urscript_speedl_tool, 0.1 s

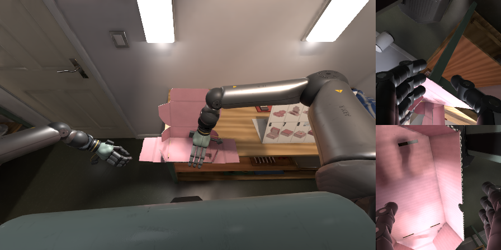R 42 597 260, -19 95 -26, -11 -28 -95, 126, tips 0 -72 145, 23 71 147, 0 71 146, -23 71 146. L -336 660 258, 65 76 -6, -37 39 84, 37, tips 0 28 145, 23 -26 147, 0 -26 147, -23 -26 147. Base. Head -4 54. Camera 1502, 0 81 59, 100 0 0

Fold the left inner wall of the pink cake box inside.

speedl(in_tool([0.022, -0.032, 0.110, 0.00, 0.00, 0.00]), a=5) # right
rq_move(1) # right
set_thumb([0.000, 0.000, 0.000]) # right
set_index([0.000, 0.000, 0.000]) # right
set_middle([0.000, 0.000, 0.000]) # right
set_ring([0.000, 0.000, 0.000]) # right
speedl(in_tool([0.085, -0.010, 0.082, 0.18, -0.27, -0.64]), a=5) # left
rq_move(179) # left
set_thumb([0.000, 0.000, 0.000]) # left
set_index([0.000, 0.000, 0.000]) # left
set_middle([0.000, 0.000, 0.000]) # left
set_ring([0.000, 0.000, 0.000]) # left
set_base([0.000, 0.000, 0.00])
set_head([0.00, 0.00])
